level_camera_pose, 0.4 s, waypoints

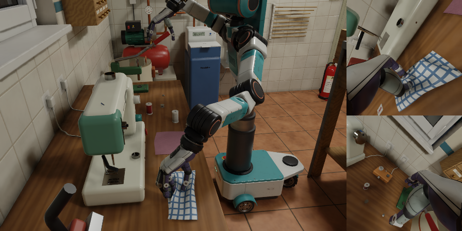R -65 252 1259, 0 100 0, -100 0 -9, 93, tips 15 -10 122, 21 103 119, 4 105 123, -13 105 119, -28 101 98. L 0 545 583, 16 96 -23, 99 -16 2, 22, tips 21 -33 122, 21 -60 122, 4 -80 123, -12 -81 120, -28 -82 106. Camera 574, -1 46 89, 100 3 0
R484563565500600500400500491093t500500500i500500500m500500500r500500500l500500500 L500636396516596477599484502022t500500500i500500500m500500500r500500500l500500500

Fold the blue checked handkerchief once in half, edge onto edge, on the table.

L500637403526593474597476509022m500500499
